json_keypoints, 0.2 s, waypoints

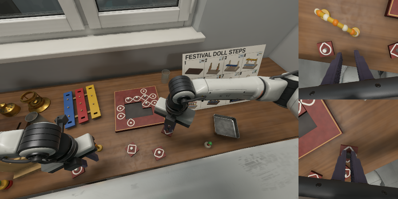R 328 -139 77, 0 0 -100, -63 -78 0, 11. L 265 193 65, 0 0 -100, 30 -95 0, 32. Base. Head -11 54. Camera 141 -15 584, 57 -11 -81, -20 -98 0
{"right": {"points": [328.7, -139.2, 196.7, 337.9, -126.9, 76.6, 318.4, -151.2, 76.7]}, "left": {"points": [264.7, 193.5, 185.3, 272.6, 168.5, 65.3, 256.9, 218.2, 65.3]}, "base": [0.0, 0.0, 0.000], "head": [-0.198, 0.950]}

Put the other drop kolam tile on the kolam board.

{"right": {"points": [388.9, -90.2, 206.7, 400.4, -82.1, 86.7, 377.6, -98.1, 86.7]}, "left": {"points": [258.3, 260.7, 165.3, 265.8, 236.1, 45.2, 250.1, 285.9, 45.4]}}
